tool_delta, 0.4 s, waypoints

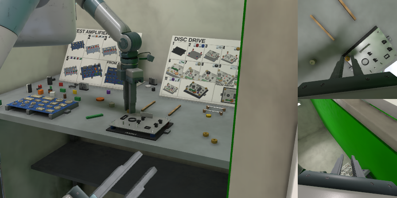R -9 343 620, 64 -46 61, 69 69 -21, 30. L -69 471 1300, 0 100 0, 52 0 -86, 28. Base. Camera 512, 0 31 95, 100 -1 0

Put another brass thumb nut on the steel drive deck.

R500500500501500500500 L499500492500500500500 B500499500
